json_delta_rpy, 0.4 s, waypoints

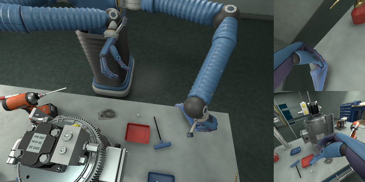R 589 268 306, 55 61 -57, 74 -67 0, 50, tips 15 9 144, 23 74 142, 6 74 142, -10 75 137. L 739 679 92, 0 -1 -100, -7 -100 1, 0, tips 6 -38 142, 18 -45 143, 7 -50 147, -10 -42 138. Camera 955 380 837, -46 -5 -88, -13 99 1

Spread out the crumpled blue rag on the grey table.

{"right": {"position": {"x": 0.0, "y": -0.3, "z": 0.1}, "thumb": {"thumb_x": 0.4, "thumb_y": 0.2, "thumb_z": -0.1}, "index": {"index_x": 0.0, "index_y": -0.4, "index_z": 0.0}, "middle": {"middle_x": 0.0, "middle_y": 0.3, "middle_z": 0.0}, "ring": {"ring_x": 0.0, "ring_y": 0.4, "ring_z": 0.0}}, "left": {"position": {"x": 2.6, "y": 0.3, "z": -2.6}, "rotation": {"roll": 0.2, "pitch": -0.3, "yaw": 0.0}, "thumb": {"thumb_x": 11.5, "thumb_y": -31.0, "thumb_z": -5.9}, "index": {"index_x": -0.1, "index_y": 17.2, "index_z": -8.6}, "middle": {"middle_x": -1.5, "middle_y": 17.8, "middle_z": -10.5}, "ring": {"ring_x": 0.0, "ring_y": -0.7, "ring_z": 0.0}}}
